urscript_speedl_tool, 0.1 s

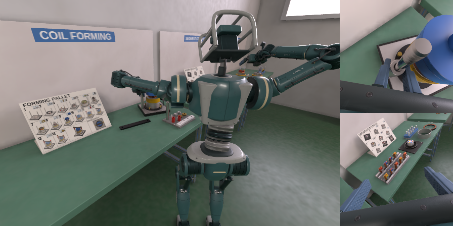R 571 155 1157, -2 47 88, 100 0 3, 110. L -232 448 1273, 6 76 65, 100 0 -9, 24. Base. Camera 599, 1 43 90, 100 -2 0

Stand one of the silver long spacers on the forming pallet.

speedl(in_tool([0.000, 0.000, 0.000, 0.00, 0.00, 0.00]), a=5) # right
rq_move(0) # right
speedl(in_tool([0.003, -0.002, 0.006, 0.04, -0.02, -0.01]), a=5) # left
rq_move(255) # left
set_base([0.000, 0.000, 0.00])
